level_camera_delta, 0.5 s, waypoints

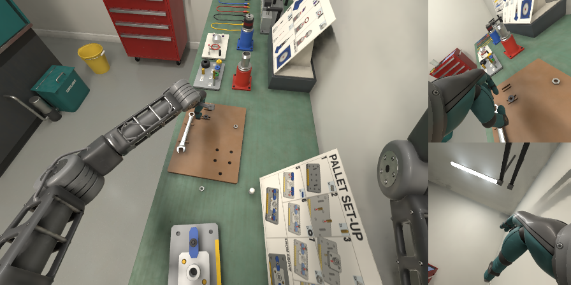R 199 -95 359, -13 37 92, 5 -92 38, 96, tips 15 -12 123, 21 106 124, 4 106 125, -13 107 122. L -54 595 490, 0 100 0, -18 0 -98, 17, tips 17 -24 107, 17 -69 108, 6 -44 74, -10 -40 66. Base. Head 6 60. Camera 1597, 0 87 50, 100 0 0

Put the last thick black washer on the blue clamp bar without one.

R500501499500500500500i500500500r500500500 L500501499500500500499t500500500i500500500m500500500r500500499 B544500500 E498500
